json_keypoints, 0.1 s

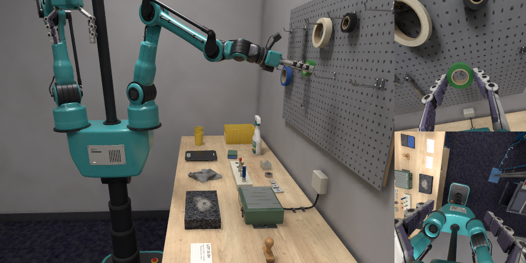R 363 37 739, 0 0 -100, 0 -100 0, 116. L 265 855 639, 0 96 -27, 100 0 0, 60. Camera 1279 439 704, -96 0 -29, 1 100 -2
{"right": {"points": [363.4, 36.9, 858.8, 363.2, 104.8, 738.7, 363.2, -31.2, 738.9]}, "left": {"points": [264.9, 739.8, 671.3, 305.6, 855.2, 639.0, 225.1, 855.5, 639.0]}}

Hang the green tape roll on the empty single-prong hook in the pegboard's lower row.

{"right": {"points": [363.4, 37.1, 858.8, 363.3, 105.0, 738.7, 363.2, -31.0, 738.8]}, "left": {"points": [263.7, 761.9, 654.5, 300.2, 877.2, 621.6, 228.2, 877.5, 621.6]}}
